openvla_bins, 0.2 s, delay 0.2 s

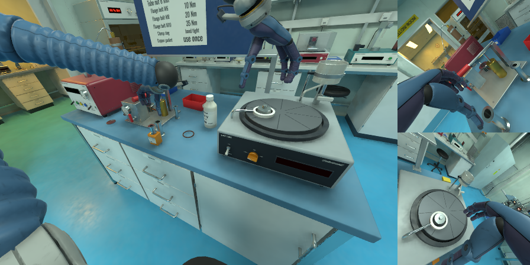R 182 -150 414, 7 81 58, 98 -17 12, 116, tips 12 -19 141, 23 117 141, 6 117 143, -11 112 137. L -208 -115 664, -19 64 74, 70 62 -36, 79, tips 15 5 142, 23 -89 142, 6 -89 142, -10 -90 137. Camera 436, -7 -81 -58

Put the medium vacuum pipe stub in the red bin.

127 128 129 128 128 128 255 128 128 128 128 128 128 128 128 128 128 128 128 127 130 130 128 127 127 176 128 128 128 128 128 128 128 128 128 128 128 128
